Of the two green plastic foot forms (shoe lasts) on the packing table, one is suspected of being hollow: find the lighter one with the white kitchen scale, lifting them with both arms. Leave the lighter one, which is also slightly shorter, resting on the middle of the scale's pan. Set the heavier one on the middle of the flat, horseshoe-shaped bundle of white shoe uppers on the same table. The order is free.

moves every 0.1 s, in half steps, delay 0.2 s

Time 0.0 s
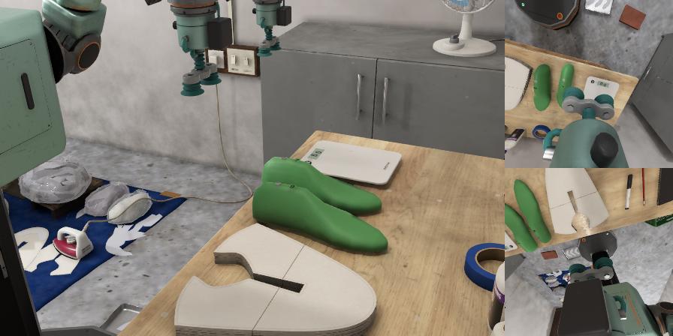C527 R481566441500600500455500411040e406506427 L507586551500600500545500589040e444495524

hold
R500504500 L500504500
R500512500e500514500 L500512500e500514500
R500524500e499528502 L500524500e497528500
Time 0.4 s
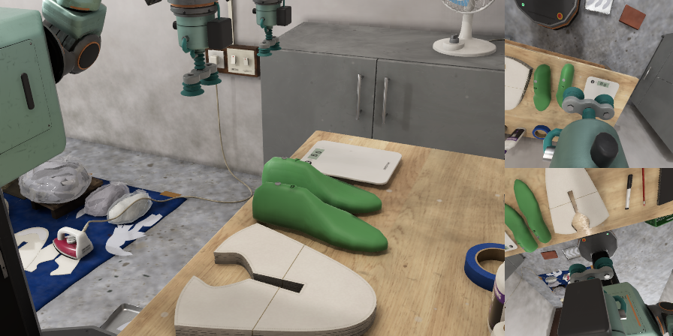C527 R481566441500600500455500411040e406506427 L507586551500600500545500589040e444495524

R500536500e499538502 L500536500e497538500
R500546500e500542497 L500546500e503542500
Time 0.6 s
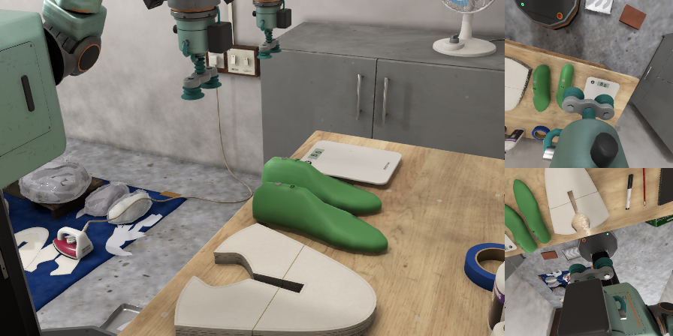C527 R481569441500600500455500411040e406509427 L507589551500600500545500589040e444498524

R498552499e502544494 L500552500e506544499
R498550499e502542494 L500550500e504544498
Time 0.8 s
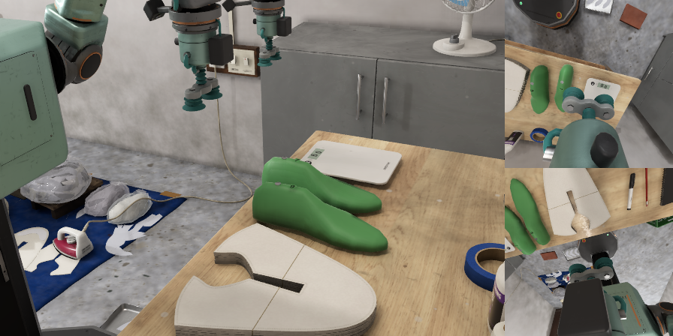C527 R481574441500600500455500411040e406514427 L507594551500600500545500589040e444503524

R500542500e501542498 L498542499e501542498
R500538500e500540500 L498538499e498540499
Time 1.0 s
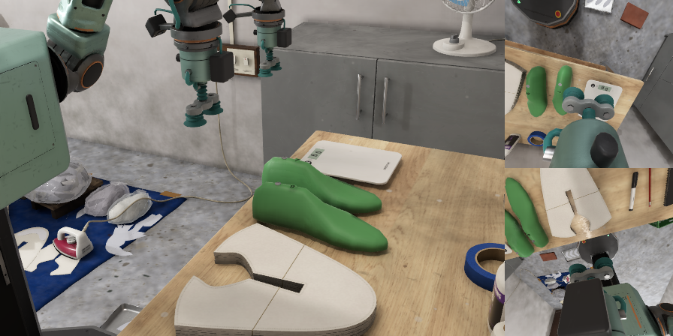C527 R481580441500600500455500411040e406519426 L507600551500600500545500589040e445508524

R500540500e500540500 L500538500e500540500
R500540500e500540500 L500540500e500540500
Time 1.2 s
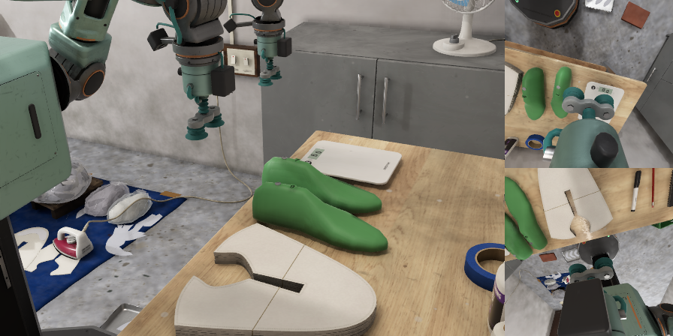C527 R481585441500600500455500411040e407523426 L507604551500600500545500589040e445513523

R500540500e500540500 L500540500e499540502
R500538500e499540502 L500538500e499540502
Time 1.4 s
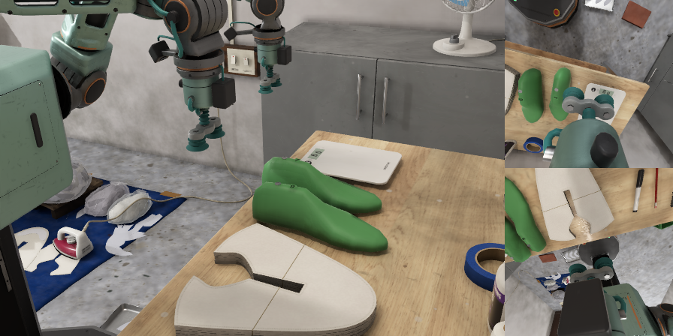C527 R481589441500600500455500411040e407528426 L507609551500600500545500589040e445517523

R498538499e499540502 L500538500e498540499
R498540499e500540500 L500540500e500540500
